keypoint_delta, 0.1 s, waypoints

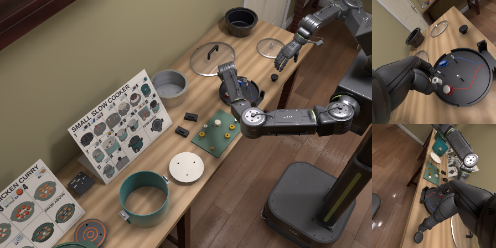R 460 1199 1239, 0 100 0, -83 0 -56, 81, tips 13 -10 103, 18 89 104, 3 90 105, -11 90 102, -24 88 86. L 210 1297 1216, 1 100 0, -27 0 -96, 11, tips 13 -28 104, 20 -51 105, 5 -52 106, -9 -36 47, -18 -35 43. Base. Camera 1399, 0 80 60, 100 0 0

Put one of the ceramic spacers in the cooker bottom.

R500500500500500500500500500t500500500i500500500m500500500r500500500l500500500 L515508546501501512499500490t501489497i499504499m500507497r500501501l500500500 B500500500
